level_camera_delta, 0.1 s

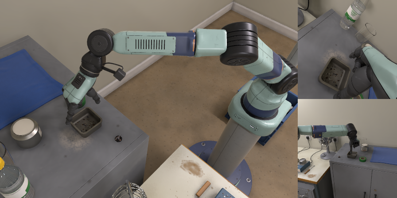R -164 673 495, 0 100 0, -68 0 -73, 72, tips 15 -12 123, 15 106 124, 6 43 74, -10 40 66, -21 39 60. Camera 1648, 5 77 64, 100 -7 0

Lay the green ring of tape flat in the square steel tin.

R498500509500510500478t500518502i500489502m500500500r500500500l500500500
